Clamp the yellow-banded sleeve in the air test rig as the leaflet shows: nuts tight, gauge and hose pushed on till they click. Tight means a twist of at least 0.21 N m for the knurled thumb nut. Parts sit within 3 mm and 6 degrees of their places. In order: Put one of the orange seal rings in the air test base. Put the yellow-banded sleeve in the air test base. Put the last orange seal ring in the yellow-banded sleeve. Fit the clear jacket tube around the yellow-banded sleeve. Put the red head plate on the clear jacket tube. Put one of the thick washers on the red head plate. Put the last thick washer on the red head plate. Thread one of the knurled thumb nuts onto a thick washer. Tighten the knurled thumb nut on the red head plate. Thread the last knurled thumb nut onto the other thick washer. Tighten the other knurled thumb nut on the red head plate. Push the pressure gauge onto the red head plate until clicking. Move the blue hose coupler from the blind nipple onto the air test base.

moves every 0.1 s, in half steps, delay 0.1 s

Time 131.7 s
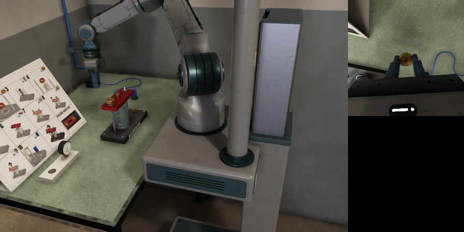C530 R415638557499600500483500599027e497547550

R580440418501410498500
R579442419501412498500
R576446422499416497500
R571450429498422499500
R562456436498432499500
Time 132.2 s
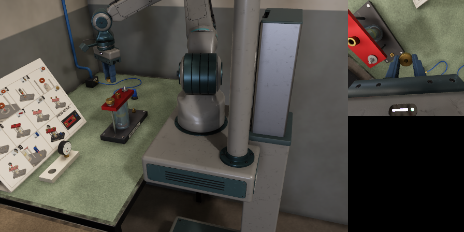C530 R434624538500600501421500561027e518537545

R554460446500440500500
R544466455500450500500
R536474463500458500500
R526492472498470499500
R516510481498480499500
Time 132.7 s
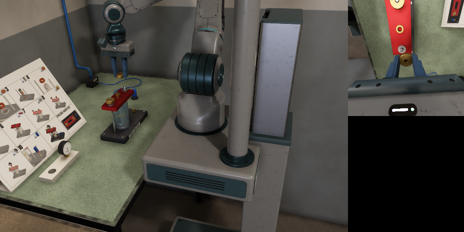C530 R444617528499600501403499526027e528534542

R508520490498488499500
R503520497
R501512498
hold
hold
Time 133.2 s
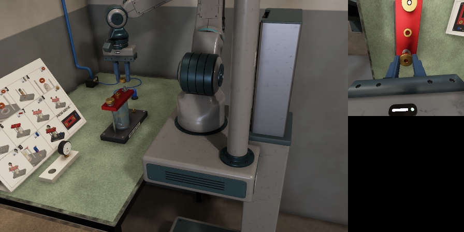C530 R446621526500600500402500519027e529536543

hold
R499502502
R501506503
R500510504
R502512505
R501512503
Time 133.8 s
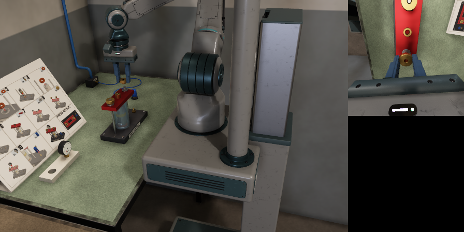C530 R446622527500600500402500519027e529537543

R501510503
R501510503
R501512503
R500512500
R500512500
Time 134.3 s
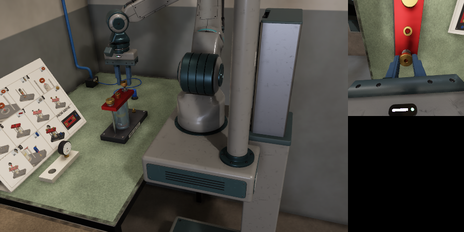C530 R446626528500600500402500519027e529538544

R500510500e498510506
R500512500e497510507
R500510500e496506505
R500508500e497502503
hold
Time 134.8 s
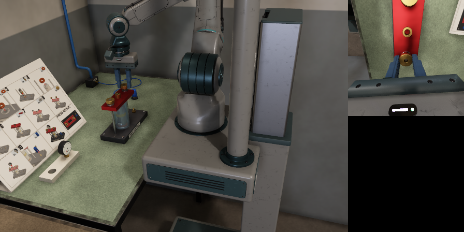C530 R446628527500600500402500519027e528540546

hold
R502502501500526500500
R502502501500554500500
R502502501500584500500
R502502501498600499500e486458471
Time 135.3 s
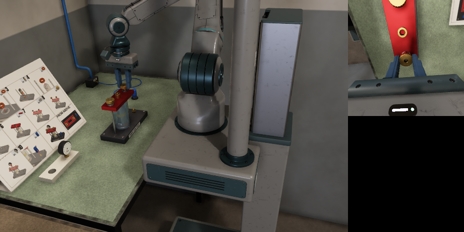C530 R446628527500600500409500541027e527537544

R502502501498610499500
R502502501499612497500
R502502501499612497500
R502504501499612497500
R501504503498612499500e473460459
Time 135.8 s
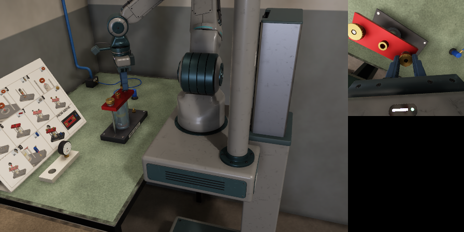C530 R446628527499600500479500598027e523525535

R501504503498612499500
R501504503498612499500
R501504503498612499500
R501504503498612499500
R501504503498612499500
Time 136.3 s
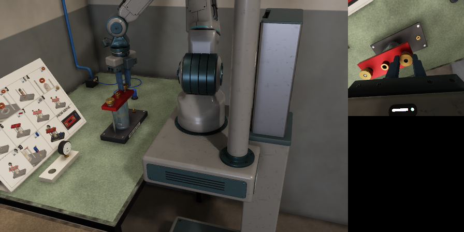C530 R446628527499600501568500573027e516515524

R502504505498612499500
R502504505498612499500
R502504505498612499500
R502504505498614499500
R502504505498614499500
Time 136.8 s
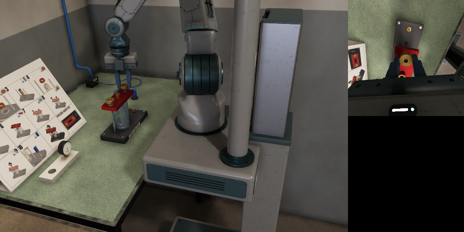C530 R446628527500600500597500476027e507507511

R502504505498610499500e487494484
R502502505500594500500e498500499
R502502505500574500500
R502502505500544500500
hold
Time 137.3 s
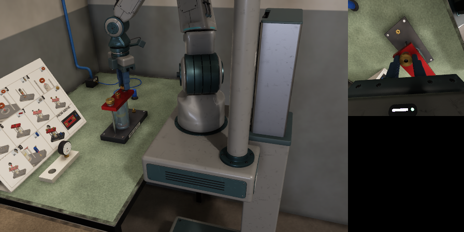C530 R446628527500600500560500420027e505506509

hold
hold
R499500502500500500500
hold
hold
hold
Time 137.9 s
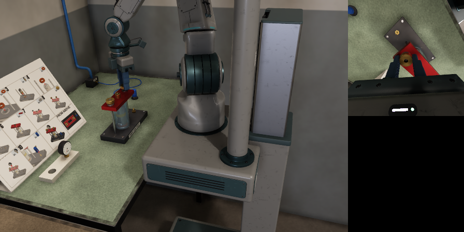C530 R446628527500600500557500418027e504506509

R500500500
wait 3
R500500500500500500514
R500500500500500500510
hold
hold
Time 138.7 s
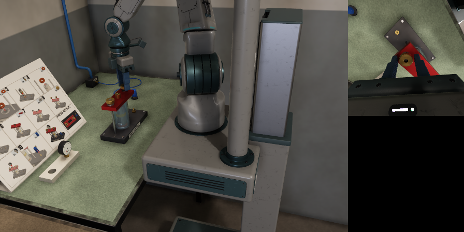C530 R446628527500600500557500418037e504506509

R500500500500494500500
R504502501500470500500
R505502504500442500500
R504502501500412500500
R500502500502392501500
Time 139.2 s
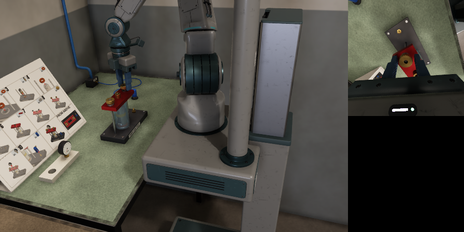C530 R446628527500600500577500436037e506507511

R500502500502382501500
R500500500502380501500
R500500500500380500500
R501500498500380500500
R500500500502382501500
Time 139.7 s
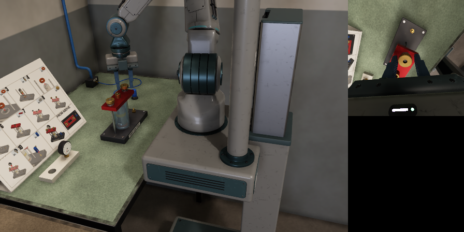C530 R446629527500600500595500532037e514513522

R500500500502382501500
R498500499502380501500
R498500499502380501500
R501500498502382501500
R501500498503382499500
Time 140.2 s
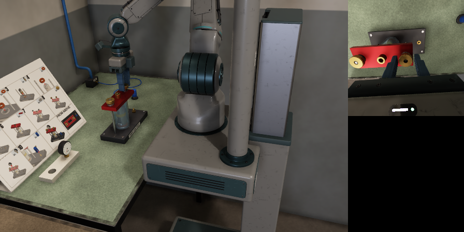C530 R446628527499600500520500598037e522524534

R500500500503380499500
R500500500500380500500
R500500500500380500500
R500500500502380501500
R500500500502380501500e513554533
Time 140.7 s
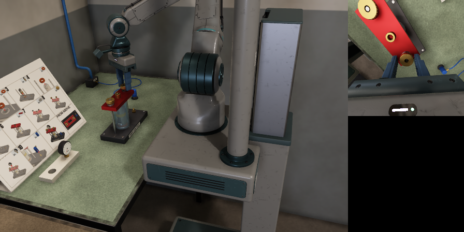C530 R446628527500600500425500567037e527537544

R501500498502382501500
R500502500502382501500
R500502500502380501500e506552524
R500500500502380501500
R500500500502380501500e502526512
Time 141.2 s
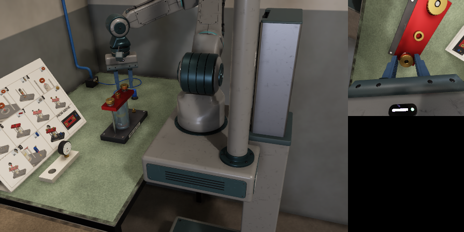C530 R446629527500600500405500469037e529550551

R500500500502380501500e500510504
R499500497500384500500e501492498
R500500500500402500500e499494497
R500498500502424501500
R500500500500458500500
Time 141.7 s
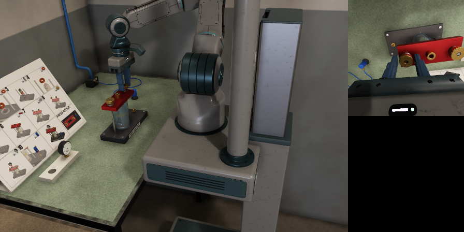C530 R446629527500600500475500403037e530553553

R500500500500484500500
hold
R500500500500500500484
hold
hold
